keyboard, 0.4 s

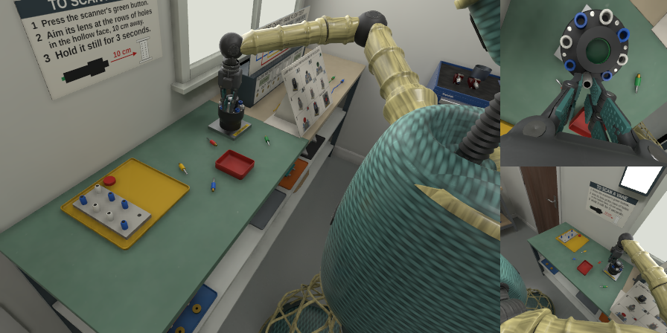R -25 592 1021, 0 100 0, 98 0 -18, 15. Camera 743, 7 66 75, 99 -10 0

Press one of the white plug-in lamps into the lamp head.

> r2 z10
